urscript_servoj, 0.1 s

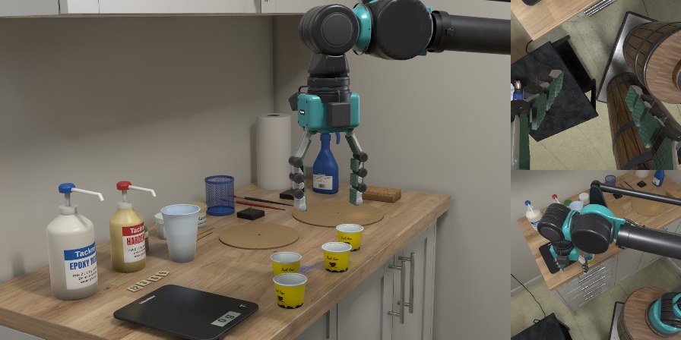R joints -89 -5 85 1 90 85, 213 418 254, -1 0 -100, 8 -100 0, 80. Camera -757 766 525, 95 -23 -21, -24 -97 -2
servoj([-1.5597, -0.0810, 1.4781, 0.0097, 1.5698, 1.4836])
rq_move(79)

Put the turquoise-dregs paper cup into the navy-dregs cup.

servoj([-1.4707, -0.0792, 1.5570, 0.0023, 1.5678, 1.3683])
